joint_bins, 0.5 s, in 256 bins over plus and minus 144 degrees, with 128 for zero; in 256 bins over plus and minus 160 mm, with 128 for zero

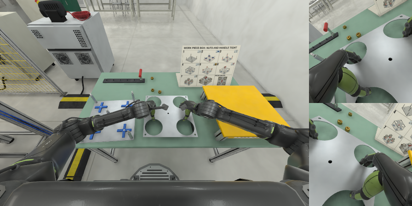R joints 46 57 -71 120 31 -60 73, 449 -180 39, -1 20 -98, 100 0 0, 74, tips 15 2 125, 24 92 125, 6 90 125, -10 43 56, -22 42 51. L joints 47 25 -72 111 20 -81 80, 448 2 40, -1 -21 -98, -100 0 1, 75, tips 15 -3 125, 23 -93 126, 7 -91 125, -10 -42 56, -22 -41 51. Torso joints 429. Base. Head 0 52. Camera 99 -1 591, 62 0 -79, 0 -100 0

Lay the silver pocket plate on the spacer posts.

136 127 133 134 138 117 127 158 128 128 128 128 128 128 128 128 128 128 128 128 128 128 128 134 130 134 135 137 119 126 159 128 128 128 128 128 128 128 128 128 128 128 128 128 128 128 126 128 128 128 128 128
